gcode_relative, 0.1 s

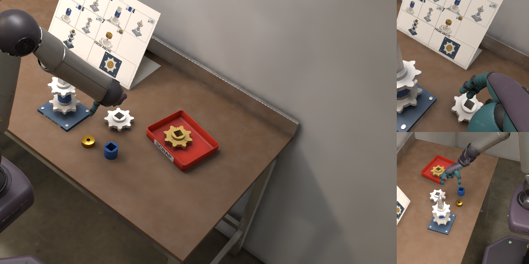R 496 -18 154, -6 36 -93, 99 17 0, 74, tips 15 3 125, 24 93 126, 6 92 125, -10 40 66, -21 39 59. Camera -409 -765 1320, 63 28 -73, 54 -83 15

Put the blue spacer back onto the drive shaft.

G91 G1 X-5.7 Y-11.1 Z-4.2 A-3.0 B-0.1 C-1.4 S72.2
M100 (index) 0.3 -2.2 0.7
M100 (middle) 0.0 -1.4 0.0
